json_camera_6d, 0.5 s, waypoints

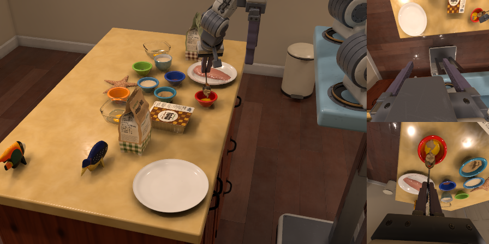R 77 -182 1390, -6 43 90, -99 7 -10, 6. L 151 -161 899, -1 81 58, 23 -56 79, 80. Camera 776, 1 -81 -58
{"right": {"position": [0.077, -0.182, 1.390], "rotation": [0.101, 0.899, -0.425, -0.993, 0.066, -0.097], "gripper": 0.006}, "left": {"position": [0.151, -0.161, 0.899], "rotation": [-0.973, -0.144, 0.183, 0.232, -0.565, 0.792], "gripper": 0.080}}

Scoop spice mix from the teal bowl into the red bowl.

{"right": {"position": [0.080, -0.170, 1.357], "rotation": [0.063, 0.997, -0.037, -0.993, 0.059, -0.099], "gripper": 0.000}, "left": {"position": [0.151, -0.161, 0.899], "rotation": [-0.973, -0.144, 0.183, 0.232, -0.565, 0.792], "gripper": 0.080}}
